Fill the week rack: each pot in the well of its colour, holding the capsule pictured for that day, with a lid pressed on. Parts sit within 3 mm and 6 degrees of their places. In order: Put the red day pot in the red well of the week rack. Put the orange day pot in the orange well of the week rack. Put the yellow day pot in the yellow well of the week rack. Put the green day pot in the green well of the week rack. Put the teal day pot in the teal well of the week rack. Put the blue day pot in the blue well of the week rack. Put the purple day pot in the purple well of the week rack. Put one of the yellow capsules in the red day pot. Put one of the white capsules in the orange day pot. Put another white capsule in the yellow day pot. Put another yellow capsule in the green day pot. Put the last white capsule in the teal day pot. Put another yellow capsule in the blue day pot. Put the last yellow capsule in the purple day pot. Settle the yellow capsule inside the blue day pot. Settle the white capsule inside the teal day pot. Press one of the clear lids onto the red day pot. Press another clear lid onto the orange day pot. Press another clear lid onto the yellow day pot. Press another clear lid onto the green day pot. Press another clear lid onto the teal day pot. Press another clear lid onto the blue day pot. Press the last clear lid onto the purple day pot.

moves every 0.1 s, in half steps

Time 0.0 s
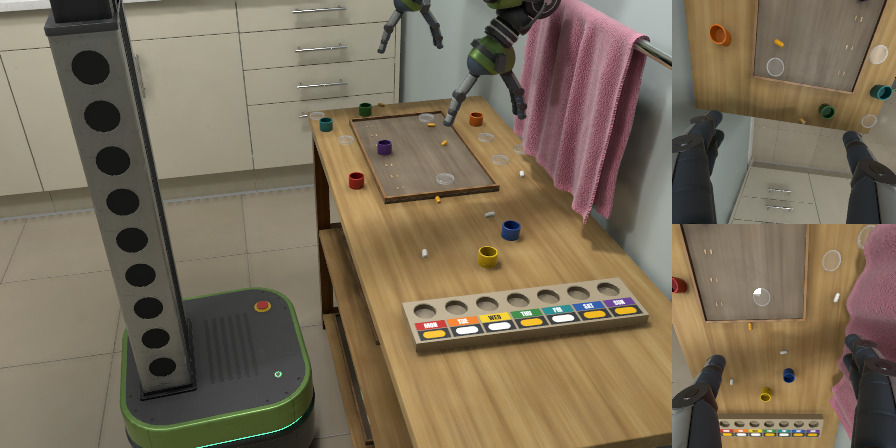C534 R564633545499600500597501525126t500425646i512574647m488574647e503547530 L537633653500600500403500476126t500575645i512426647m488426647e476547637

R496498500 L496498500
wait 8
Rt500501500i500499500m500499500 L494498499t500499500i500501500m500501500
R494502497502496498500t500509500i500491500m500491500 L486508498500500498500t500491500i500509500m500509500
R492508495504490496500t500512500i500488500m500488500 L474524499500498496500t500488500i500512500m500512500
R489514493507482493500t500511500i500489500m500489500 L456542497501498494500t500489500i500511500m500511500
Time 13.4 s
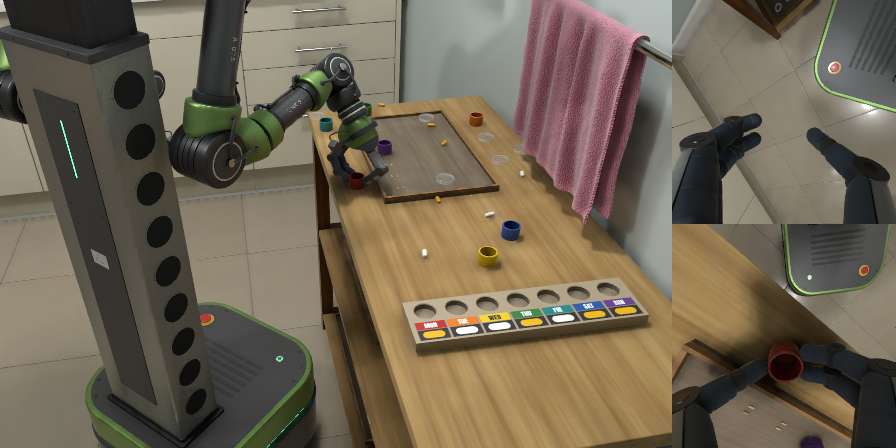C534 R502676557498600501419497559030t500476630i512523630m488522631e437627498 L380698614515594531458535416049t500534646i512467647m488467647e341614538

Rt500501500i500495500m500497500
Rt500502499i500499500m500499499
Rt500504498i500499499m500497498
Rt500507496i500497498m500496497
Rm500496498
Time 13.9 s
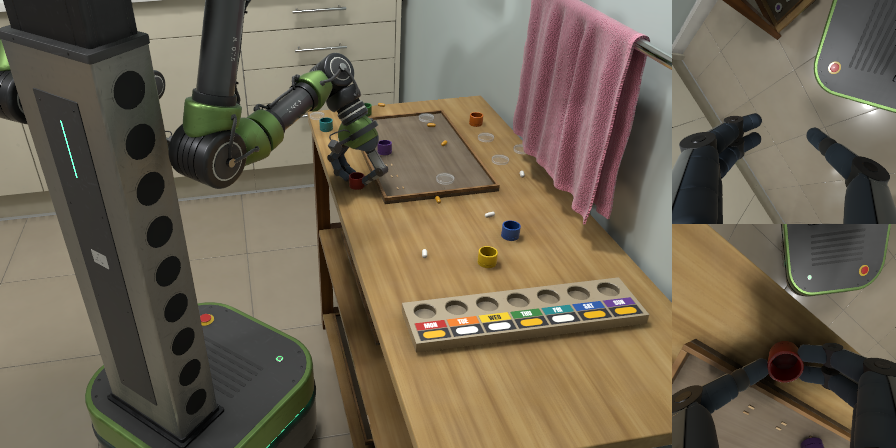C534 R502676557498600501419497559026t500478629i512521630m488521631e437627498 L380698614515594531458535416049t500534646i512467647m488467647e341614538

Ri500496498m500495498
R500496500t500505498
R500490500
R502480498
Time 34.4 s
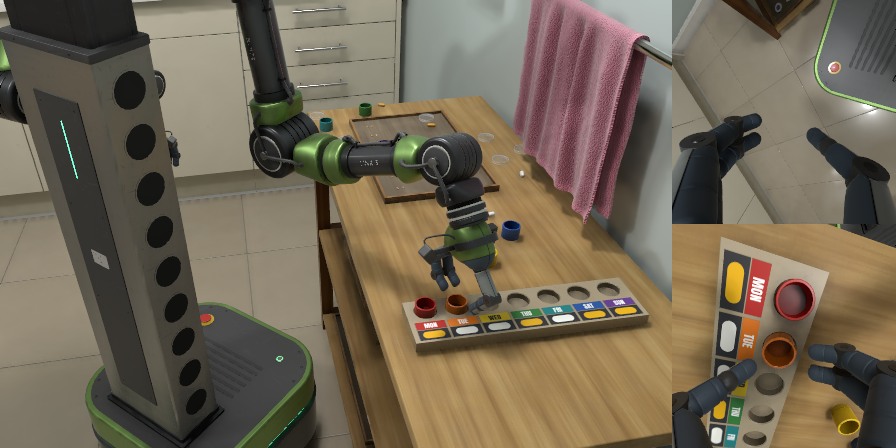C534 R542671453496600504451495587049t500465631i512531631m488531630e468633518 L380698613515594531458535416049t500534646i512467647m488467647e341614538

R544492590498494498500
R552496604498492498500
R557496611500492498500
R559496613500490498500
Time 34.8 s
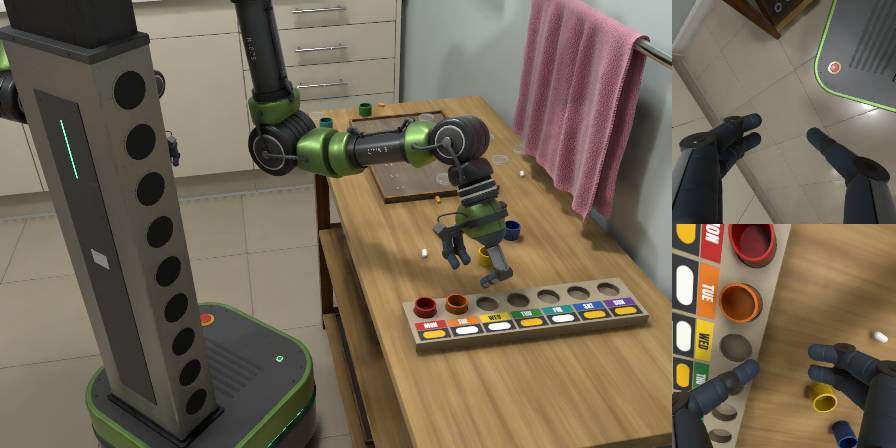C534 R549670467497600502448497585046t500468629i512531631m488531630e468633520 L380698614515594531458535416049t500534646i512467647m488467647e341614538

R554494604500492498500
R548494593498492498500
R537496573
R526496553500496498500
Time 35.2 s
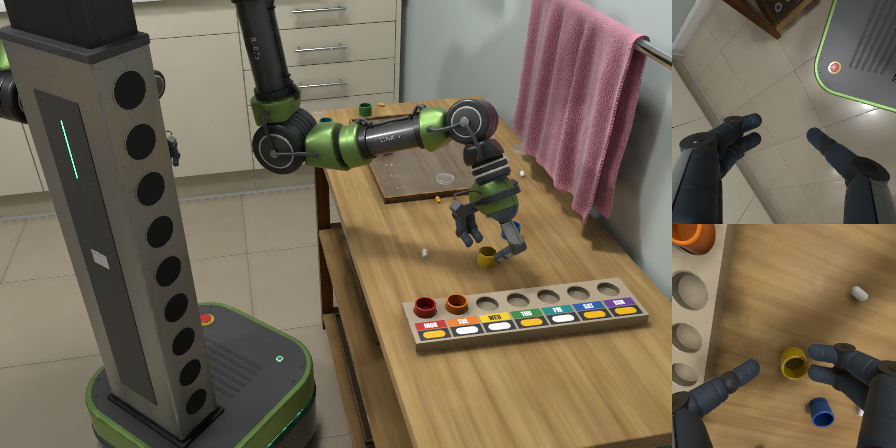C534 R557669482498600501445498583046t500468629i512531631m488531630e469633522 L380698614515594531458535416049t500534646i512467647m488467647e342614538

R515498533
hold
hold
hold
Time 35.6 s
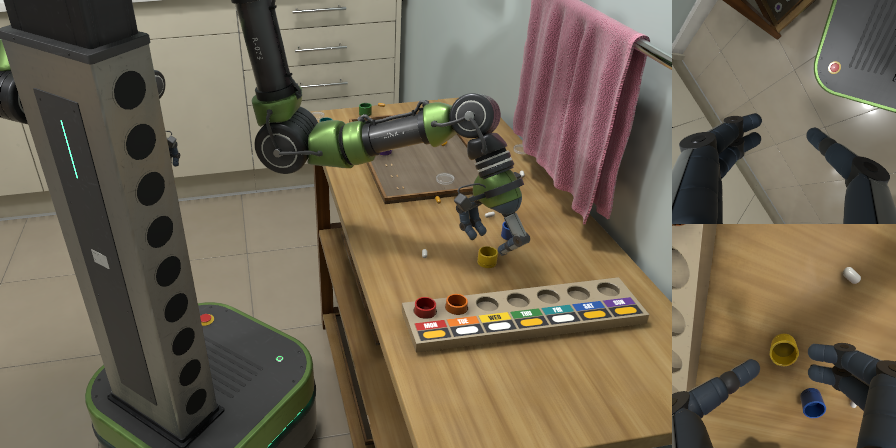C534 R559669486499600502444498583046t500468629i512531631m488531630e469633522 L380698614515594531458535416049t500534646i512467647m488467647e342614538

hold
R502512500
R502526498
R502536498
R500536500
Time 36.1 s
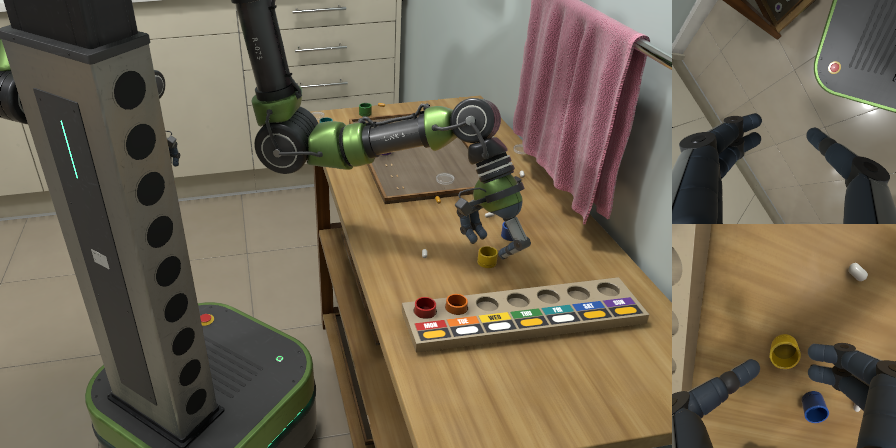C534 R560672486499600502444498583046t500468629i512531631m488531630e469633522 L380698614515594531458535416049t500534646i512467647m488467647e342614538

R500530500
R498522500
hold
hold
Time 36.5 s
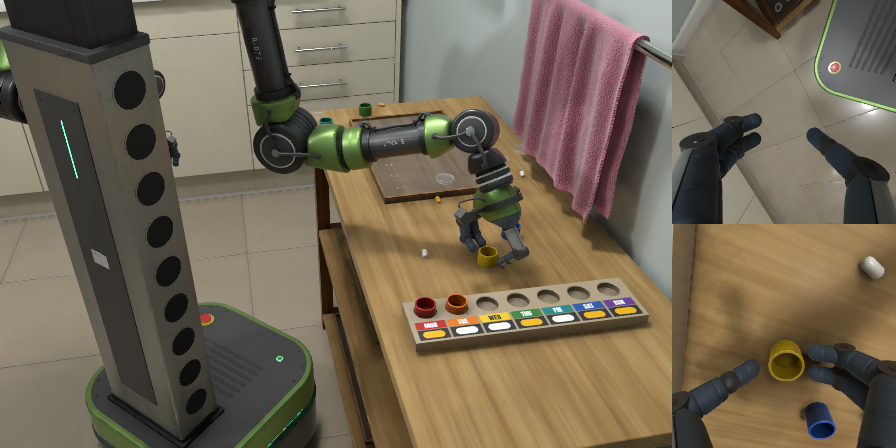C534 R560676486499600502444498583046t500468629i512531631m488531630e469633523 L380698614515594531458535416049t500534646i512467647m488467647e342614538

hold
Rt500504500i500496500m500496500
Rt500505500i500495500m500495500
R500498502t500505500i500495500
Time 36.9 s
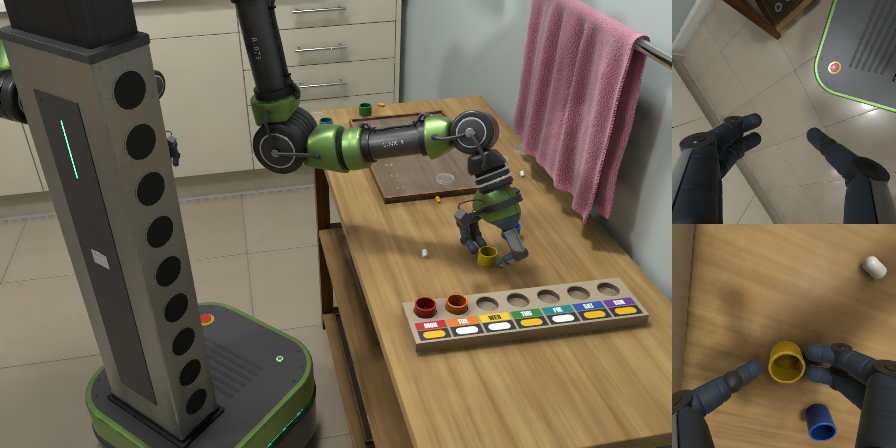C534 R560677486499600502444498583039t500472629i512528631m488527630e469633523 L380698614515594531458535416049t500534646i512467647m488467647e342614538

Rt500505500i500495500m500495500
Rt500505500i500495500m500495500
Rt500505500i500495500
Rt500505500i500495500m500495500
Rt500499500i500499500m500495500
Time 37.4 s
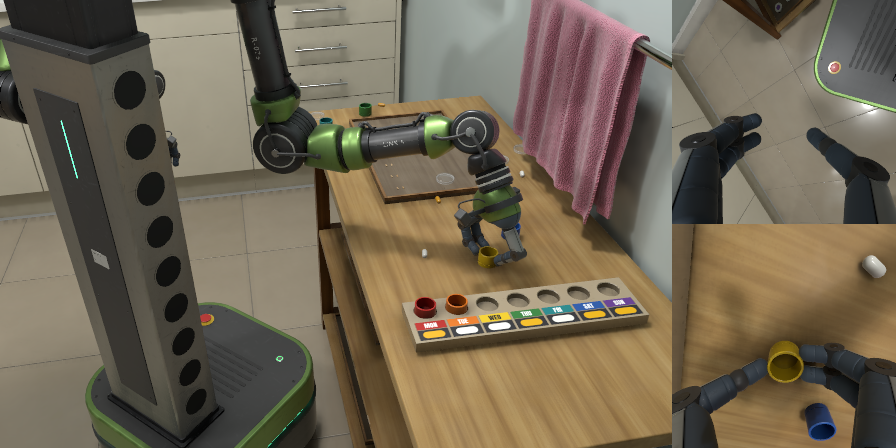C534 R560677486499600502444498583028t500477630i512522631m488522630e469633523 L380698614515594531458535416049t500534646i512467647m488467647e342614538

Rt500501499i500499499m500499500
R498494500t500504498i500497498m500499499
R500488500t500506498
R498480500t500505498
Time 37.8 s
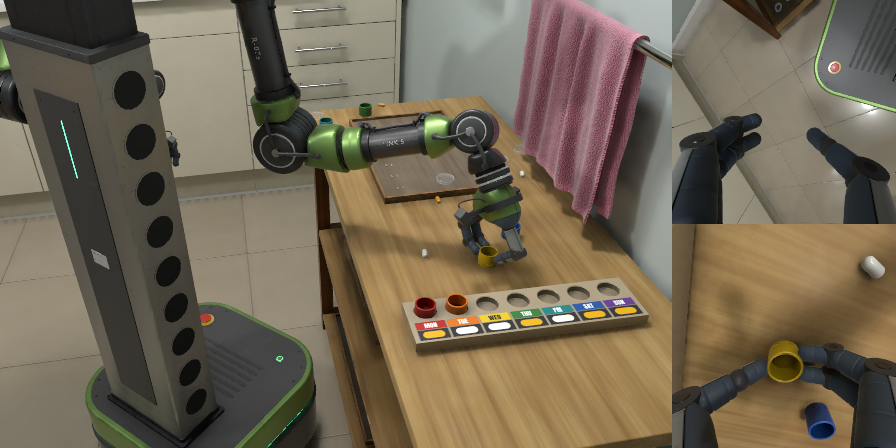C534 R560676486499600502444498583027t500477629i512522630m488521630e469633523 L380698614515594531458535416049t500534646i512467647m488467647e342614538

R498472498i500497499m500498499
R497464483
R491462466500502500500m500497499
R486466439500504500500
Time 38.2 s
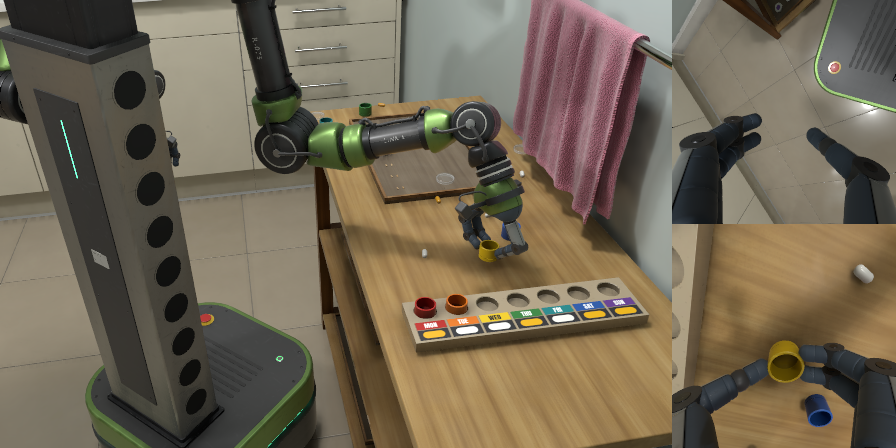C534 R560672485499600502444498583027t500478629i512522630m488522630e470633522 L380698614515594531458535416049t500534646i512467647m488467647e342614538

R481472416500508500500
R477480393500510500500
R475484378500512500500
R475488378500510500500
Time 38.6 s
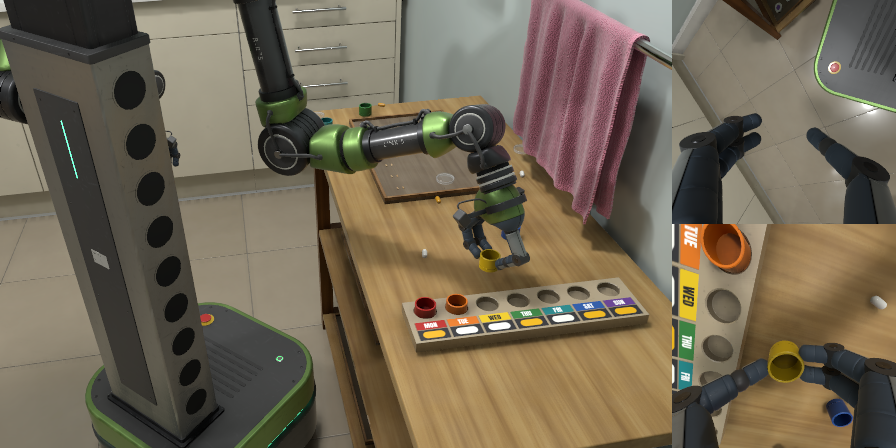C534 R557668470499600503448497585027t500478629i512522630m488521630e472632519 L380698614515594531458535416049t500534646i512467647m488467647e342614538

R476490389498510500500
R482492410
R484494435498506500500
R492494460
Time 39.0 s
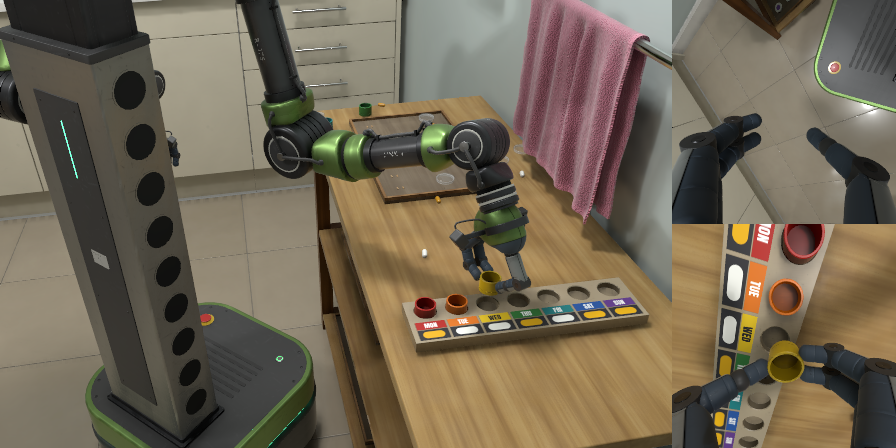C534 R554667455499600502451498587027t500478629i512522630m488521630e476631514 L380698613515594531458535416049t500534646i512467647m488467647e342614538

hold
hold
R498498498
hold
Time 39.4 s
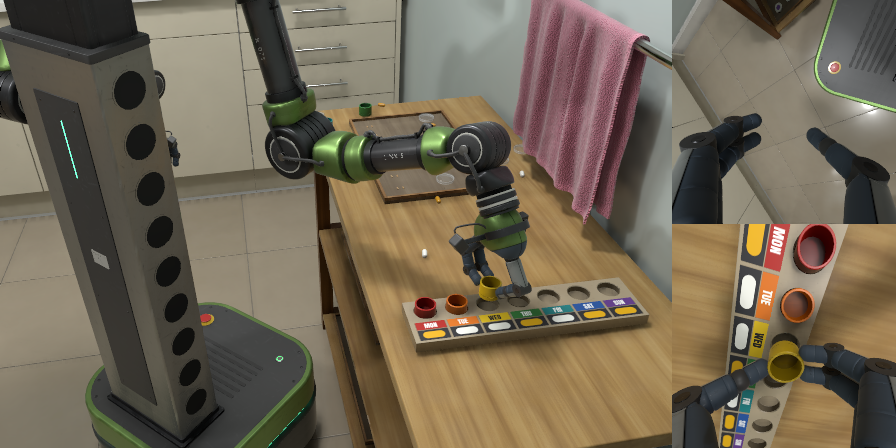C534 R553667452499600502452498588027t500478629i512522630m488521630e476631513 L380698613515594531458535416049t500534646i512467647m488467647e342614538

hold
R498510502502500500500
R498520502504500499500
R496526501
R496526501504500499500
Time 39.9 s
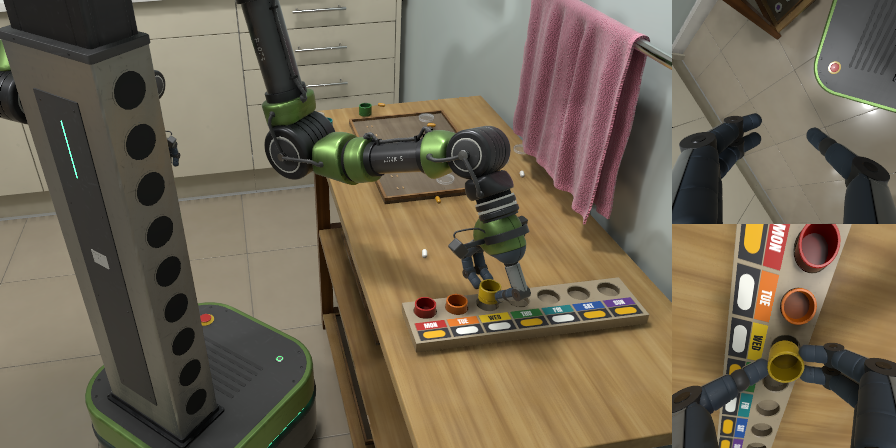C534 R553669452499600503452497588027t500478629i512522630m488521630e476631513 L380698613515594531458535416049t500534646i512467647m488467647e342614538

R498524502
R500522502
R500520502
R498516502t500503499
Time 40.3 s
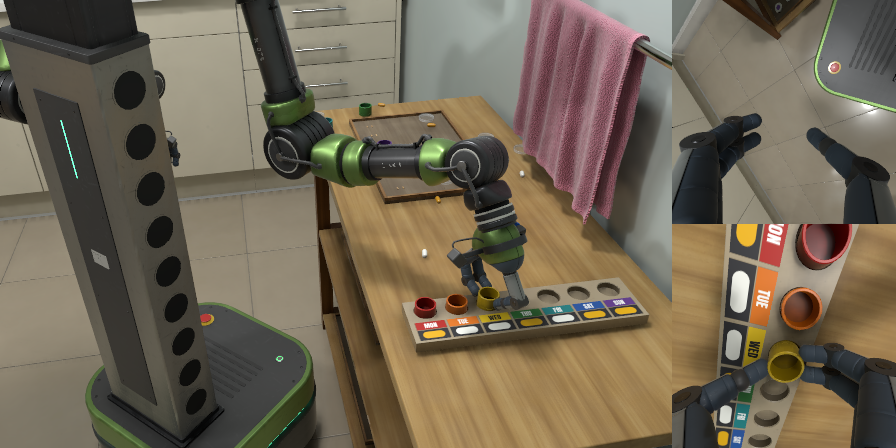C534 R553673452500600505452496588027t500478629i512522630m488521630e475631513 L380698613515594531458535416049t500534646i512467647m488467647e342614538

Rt500501500i500499500m500499500
Rt500499500i500501500m500501500
R498500502t500498500i500502500m500502500
Rt500496500i500503500m500504500
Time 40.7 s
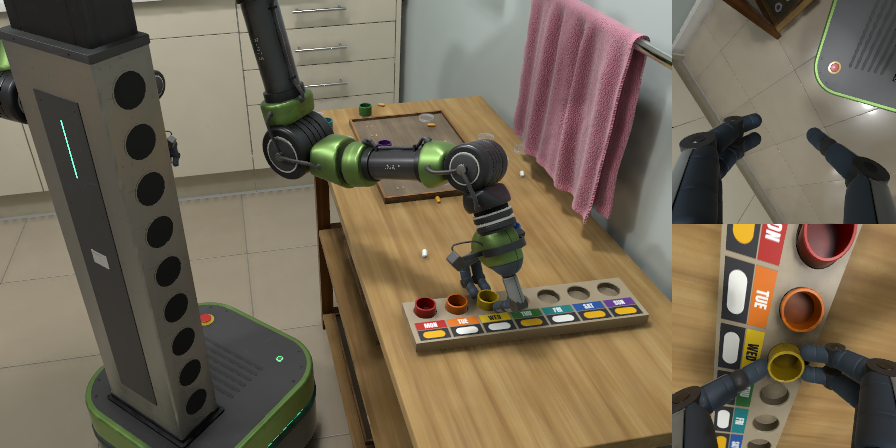C534 R553674452500600505452496588029t500477629i512524631m488523631e475631514 L380698614515594531458535416049t500534646i512467647m488467647e342614538

Rt500495500i500504500m500504500
Rt500490501i500507500m500507500
Rt500490501i500505500
Rt500491501
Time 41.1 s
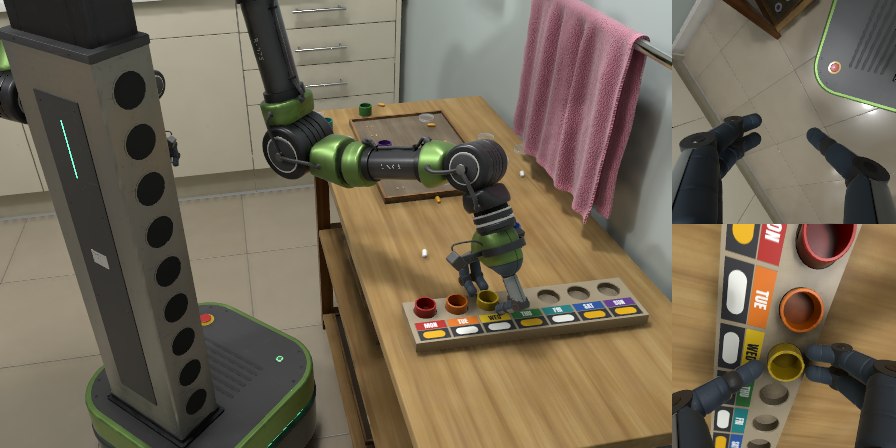C534 R553674452500600504452496588043t500470629i512530631m488529631e475631514 L380698614515594531458535416049t500534646i512467647m488467647e342614538

Rt500493501m500502500
hold
Rt500497501
R500500502
Rt500499502
Rt500500502
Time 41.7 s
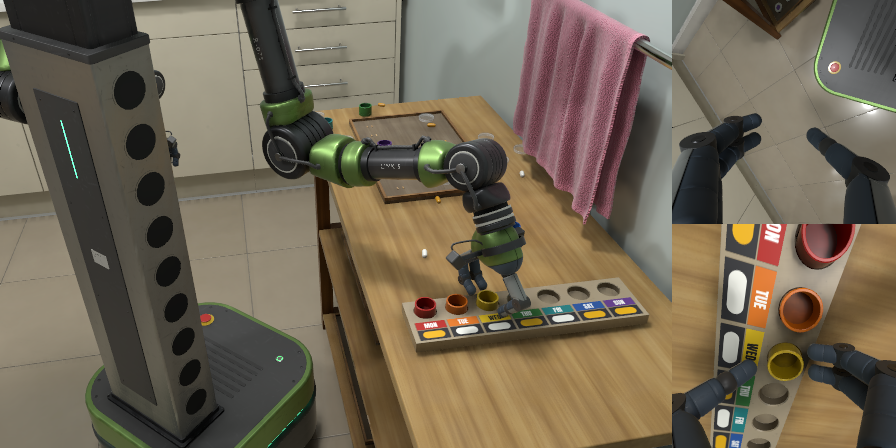C534 R553674452500600504452496588049t500465630i512531631m488531631e475631514 L380698614515594531458535416049t500534646i512467647m488467647e342614538

hold
Rt500501501
Rt500501500
Rt500502500
R498500502
R498492502t500502500
R497484504t500502500
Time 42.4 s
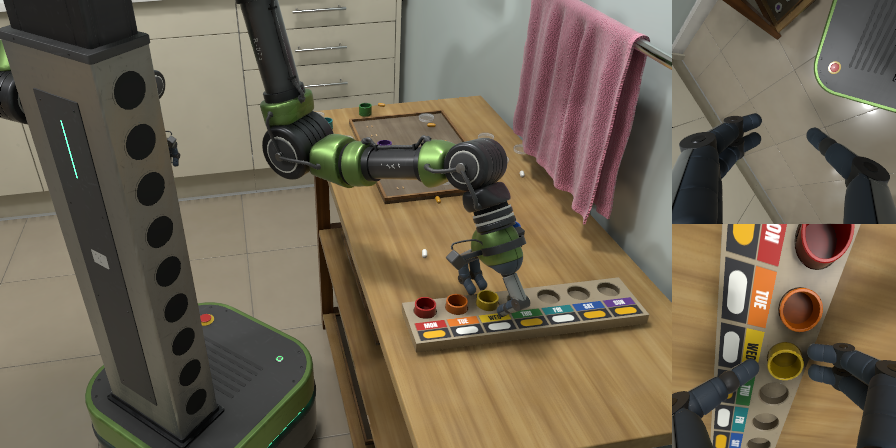C534 R553673452500600504452496588046t500467630i512531631m488531631e475631514 L380698613515594531458535416049t500534646i512467647m488467647e342614538

R496470512
R494460525
R489462557500502500500
R482472586
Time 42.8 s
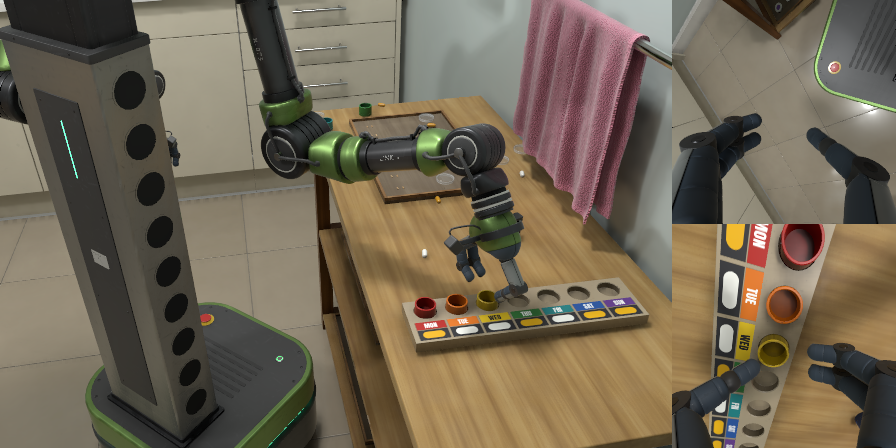C534 R552669455500600504452496588046t500468630i512531631m488531631e474632515 L380698613515594531458535416049t500534646i512467647m488467647e342614538

R475484617500500500500
R469492637500498500500
R466496648500494500500
R465498652500492500500
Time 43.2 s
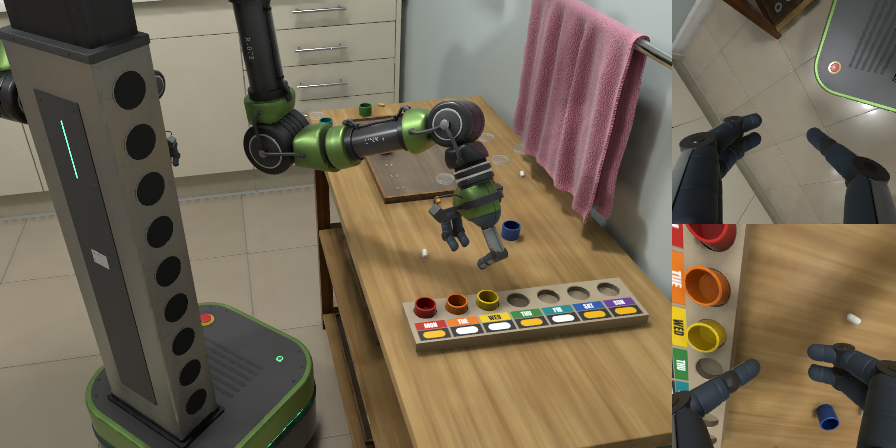C534 R549667474500600504452497588046t500468630i512531631m488531631e465633522 L380698614515594531458535416049t500534646i512467647m488467647e341614538

R463498652500490502500
R463498654500488500500
R465498654500484500500
R467498655500482500500
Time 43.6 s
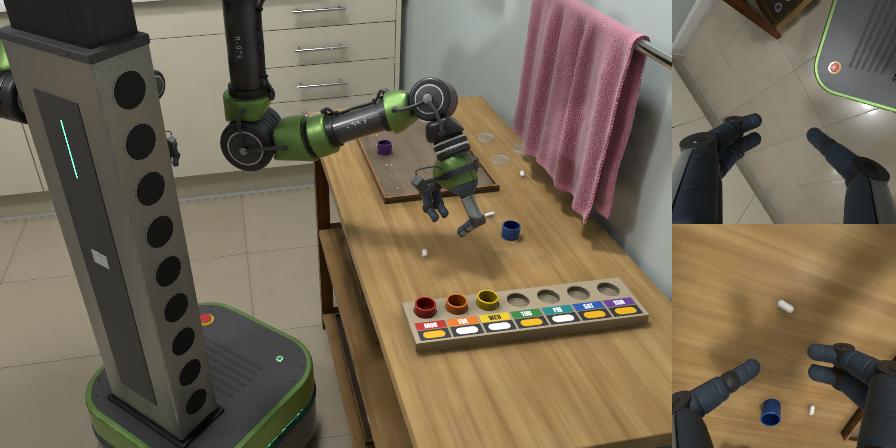C534 R543667500500600503446498584046t500468630i512531631m488531631e453633527 L380698614515594531458535416049t500534646i512467647m488467647e341614538

R467498655502478500500
R465498654502476500500
R464500656502474500500
R465500654502472500500
